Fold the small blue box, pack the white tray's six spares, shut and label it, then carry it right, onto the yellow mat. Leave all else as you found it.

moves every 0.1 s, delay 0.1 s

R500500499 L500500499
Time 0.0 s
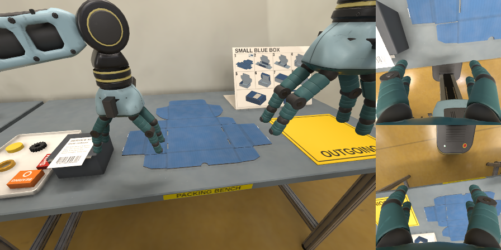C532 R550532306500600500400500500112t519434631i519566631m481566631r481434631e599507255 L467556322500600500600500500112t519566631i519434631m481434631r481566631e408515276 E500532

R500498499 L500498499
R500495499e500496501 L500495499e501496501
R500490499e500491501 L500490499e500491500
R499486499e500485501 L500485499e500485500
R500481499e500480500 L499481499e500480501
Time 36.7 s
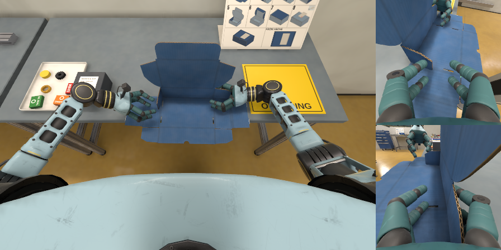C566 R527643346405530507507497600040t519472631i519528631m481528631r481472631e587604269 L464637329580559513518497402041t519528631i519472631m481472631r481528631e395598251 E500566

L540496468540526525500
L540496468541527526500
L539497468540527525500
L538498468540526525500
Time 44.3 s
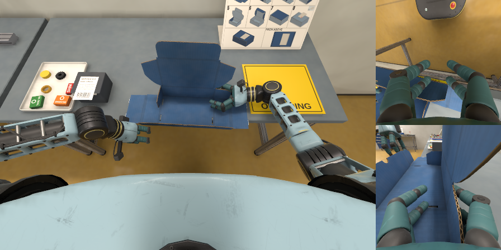C566 R527643346405530508508497600040t519472631i519528631m481528631r481472631e587604269 L455643302532593517405531508030t519523631i519477631m481477631r481523631e376566256 E500566

Rm500499500
hold
hold
L499499513501501500500
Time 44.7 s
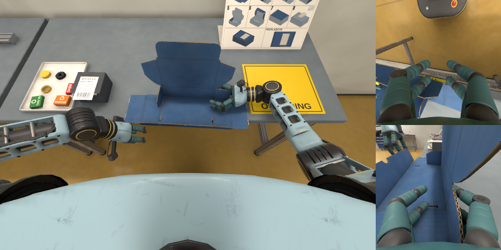C566 R527643346405530508508497600040t519472631i519528631m481528631r481472631e587604269 L452643303535592518406534509030t519523631i519477631m481477631r481523631e375563254 E500566

L499498527501503500500
Rr500497501 L500498538
L503498542500503500500
Rm500499500 L509499542498501500500
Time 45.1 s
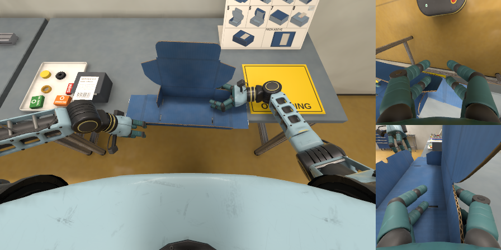C566 R527643346405530508508497600040t519472631i519528631m481528631r481472631e587604269 L452643310535592518407534511030t519523631i519477631m481477631r481523631e376565257 E500566

Rm500499500 L515499541495501501500
Rm500499500 L523499538491500501500
Rm500499500 L530498534488500501500
Rm500499500 L537498525487499504500m500499500
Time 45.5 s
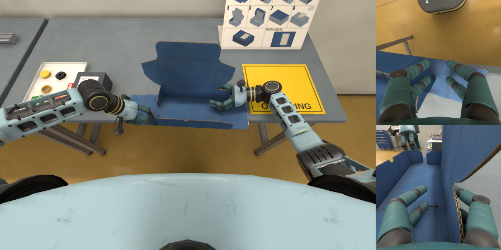C566 R527643346405530508508497600040t519472631i519528631m481528631r481472631e587604269 L456643323535593513407534511030t519523631i519477631m481478631r481523631e382572267 E500566

Rm500500501r500497500 L541500515488499507500
Rm500500501 L542501503492499510500
Rm500499500 L540502492497500512500
Ri500494500m500500499 L531502487500500510500i500498501
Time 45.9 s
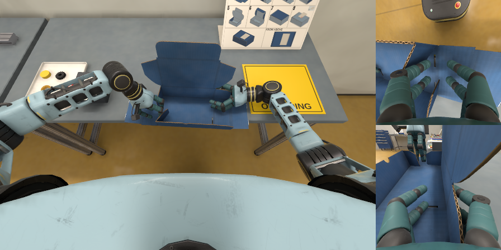C566 R527643346405530508508497600040t519472631i519528631m481528632r481471631e587604269 L468643329530595499405530506029t519523631i519478631m481477631r481523631e395579281 E500566

Rr500498501 L520501487
L510501491
Li500498500
Ri500494499
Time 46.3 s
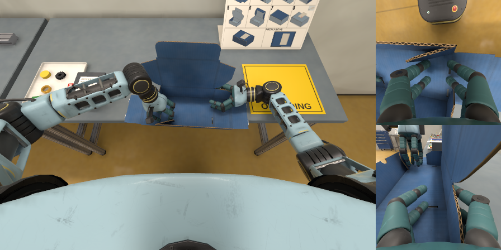C566 R527643346405529509508497600040t519472631i519528632m481528631r481471631e587605269 L476643325521598499402521506030t519523631i519477631m481477631r481523631e400582285 E500566

L498500501
Rr500498501 L484498505500500497500
L466496509501500493500
L452495507504500491500
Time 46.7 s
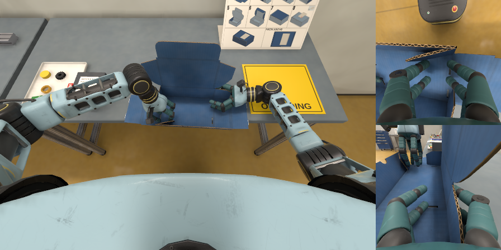C566 R527643346405529509508497600040t519472631i519528632m481528631r481471631e587605269 L475643326522598499403522506031t519523631i519476631m481477631r481523631e400581285 E500566

L447494502508500491500
Ri500494498 L449495489512500496500i500501500
L456495478514500501500
Rr500499501 L471496480510500503500
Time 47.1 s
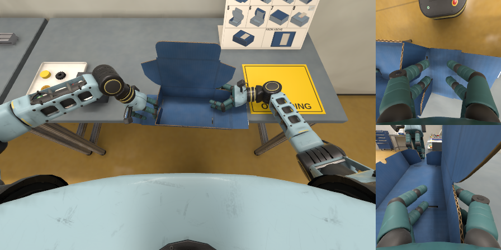C566 R527643346405530508508497600040t519472631i519528631m481528631r481472631e587605269 L459641327531595507405531508031t519523631i519476631m481477631r481523631e387575273 E500566

L486497488
Rr500498501 L496499496
hold
hold
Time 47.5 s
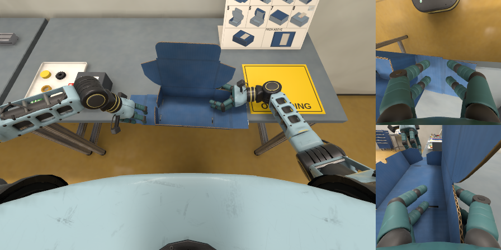C566 R527643346405530508508497600040t519472631i519528631m481529631r481472631e587605269 L452640322529595515404527510030t519523631i519477631m481477631r481523631e380570265 E500566

Ri500494499 L490497520510497507500
L480494541520494513500
L477493558527492518500
L480494565530492519500
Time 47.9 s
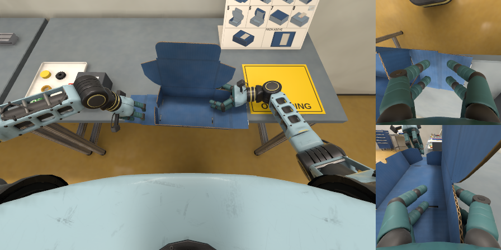C566 R527643346405530508508497600040t519472631i519528631m481529631r481472631e587604269 L448640327522594524403520510030t519523631i519477631m481477631r481523631e381570265 E500566

L487496569528494514500e516516520
L492500569525496508500e517515520
L496507559521498503500
L498514545519499500500
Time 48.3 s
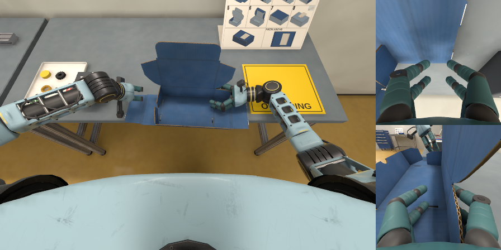C566 R527643346405530508508497600040t519472631i519528631m481529631r481472631e587604269 L442638350504585553400501506030t519523631i519477631m481477631r481523631e385575271 E500566

Ri500494500 L500517525513500500500
L500517508
L500512492503499500500
L499507483502497500500
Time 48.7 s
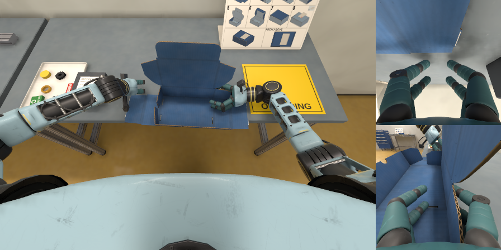C566 R527643346405530508508497600040t519472631i519528631m481529631r481472631e587604269 L442643362504575566400500505030t519523631i519477631m481477631r481523631e389580273 E500566

L498503479
L498503480500497500500
L499503484499497500500
L500501487t500506500i500494500m500494500r500506500
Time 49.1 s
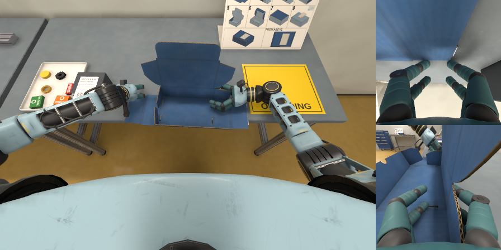C566 R527643346405529508508497600040t519472631i519528632m481529631r481472631e587605269 L441644357502574568400500503030t518523631i519477631m481477631r481523631e387580270 E500566

Ri500494498 L500490486497496498500t500514500i500486500m500489500r500511500
L500479481495493495500t500515500i500483500
L499479464493490493500t500507500i500485500m500493500r500507500
Rr500499501 L499486447492489492500t501500500i500496500
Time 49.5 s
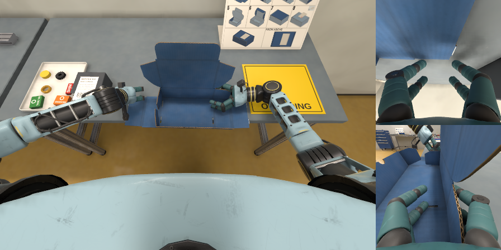C566 R527643346405530508507497600040t519472631i519528631m481529631r481471631e587604269 L440641352500575566400503497052t518535631i519467631m481468631r481532631e385578267 E500566

L498494435492488491500t500498500i500502500
L498499429492487491500t500498500i500504500
L499505428492487491500
Ri500493498 L499510429492486490500
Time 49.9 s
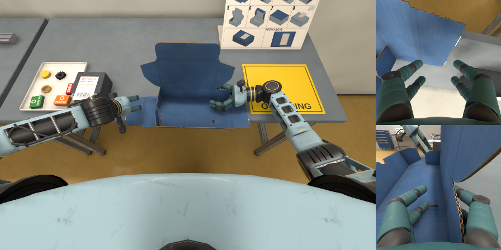C566 R527643346405530508507497600041t519472631i519529631m481529631r481472631e587604269 L440638332500580560402512483056t519535631i519463631m481465631r481535631e379572259 E500566

L498518435495483486500
Rm500499501 L497524442499477481500
L494531455507469475500
L493536467516463470500
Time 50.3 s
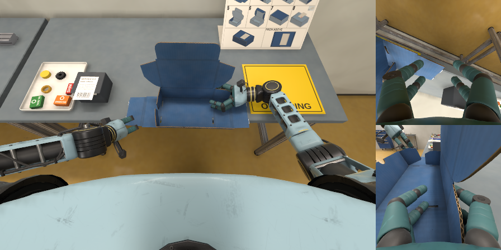C566 R527643346405530508507497600041t519472631i519529631m481529631r481472631e587604270 L439643310501583555410525464054t519535631i519465631m481465631r481535631e375566250 E500566

Ri500492499 L495542480524460468500e510533487
L499544490531460469500
L503538500537462472500
Rm500499499 L505528510541462476500
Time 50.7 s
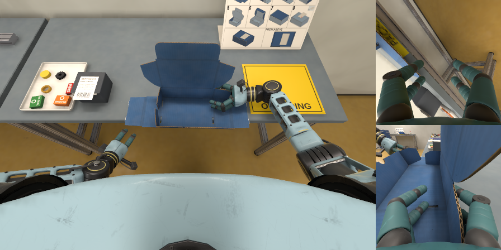C566 R527643346405530508507497600041t519472631i519529631m481528632r481472631e587604270 L436656303498567574448562442054t519535631i519465631m481465631r481535631e378574245 E500566

Ri500492498 L505516525543462478500
L504507536541463480500
Rm500498499 L503502530530473486500
hold
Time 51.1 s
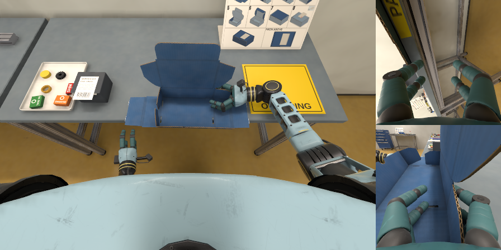C565 R527643346405530508507497600040t519472631i519528631m481528631r481472631e587604270 L437663310475530592490594467054t519535631i519465631m481465631r481535631e394598242 E500566

L501499506
Rm500499500
Rr500499501
hold
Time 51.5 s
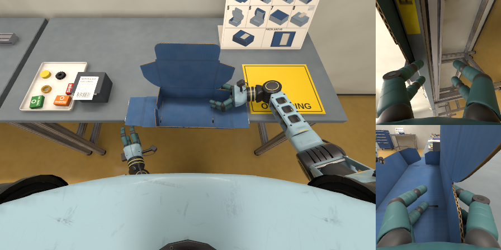C566 R527643346405530508507497600040t519472631i519528631m481528631r481472631e587604270 L437662314465519592500598480054t519535631i519465631m481465631r481535631e401604242 E500566

hold
hold
L500500502
Ri500493498
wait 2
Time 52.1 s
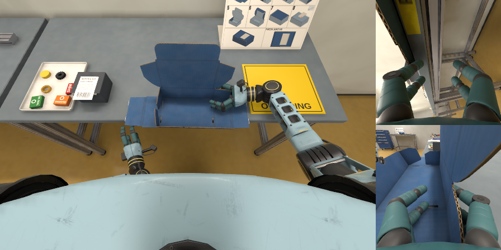C566 R527643346405530508507497600040t519472631i519528631m481528631r481472631e587604270 L437662314464519591500598480053t519535631i519465631m481465631r481535631e401604242 E500566

L501488500498500500500t500502500i500498500m500498500r500502500e492494503
Rr500499501 L502475500497501500500
L503466500495501500500
L504463501495502500500t500504500i500494500m500496500r500504500
